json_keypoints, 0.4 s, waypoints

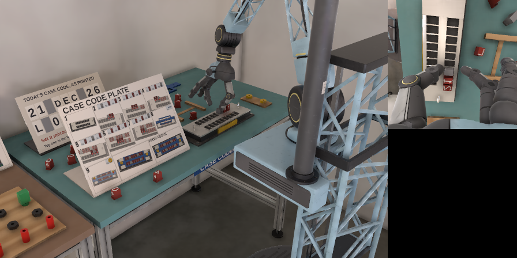R 559 -51 85, -2 22 -97, 99 16 2, 39, tips 0 -32 176, 30 112 167, 0 30 178, -30 111 168. Base. Camera -608 1047 830, 67 -56 -48, -64 -77 0
{"arm": {"points": [561.6, -77.8, 201.9, 530.2, -55.7, 84.4, 588.1, -46.5, 85.3], "thumb": [0.0, -32.0, 175.9], "index": [30.3, 112.2, 166.7], "middle": [0.0, 30.0, 178.2], "ring": [-30.3, 110.8, 167.8]}, "base": [0.0, 0.0, 0.000]}

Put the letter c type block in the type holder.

{"arm": {"points": [617.4, 30.1, 191.5, 582.5, 52.5, 75.7, 628.4, 80.9, 80.0], "thumb": [0.0, -29.6, 175.9], "index": [30.3, 123.5, 157.8], "middle": [0.0, 28.3, 178.2], "ring": [-30.3, 124.4, 157.3]}, "base": [0.1, 0.0, 0.000]}
